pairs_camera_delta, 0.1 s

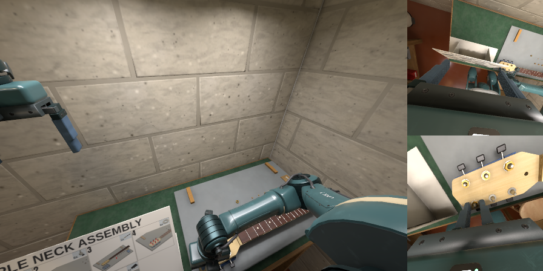R 13 414 439, -3 85 52, 97 -10 20, 21. L -315 32 254, 0 85 53, 93 -20 32, 110. Base. Head -22 32. Camera 650, 0 -85 -53

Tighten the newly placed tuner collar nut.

R: position x=+0 y=+0 z=+0 | base forward=+0 left=+0 turn_left=+0.0
